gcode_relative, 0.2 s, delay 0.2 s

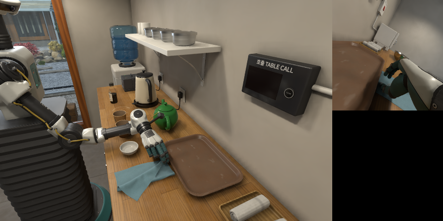R 548 -468 30, 19 -49 -85, 2 -87 50, 25, tips 15 27 124, 23 67 125, 6 67 125, -10 41 63, -22 39 58. Camera 357 -1011 555, 32 83 -46, 93 -36 -1

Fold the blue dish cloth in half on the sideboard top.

G91 G1 X-0.7 Y11.2 Z5.4 A0.0 B0.0 C0.0 S24.0
M100 (ring) 0.0 -1.0 0.6
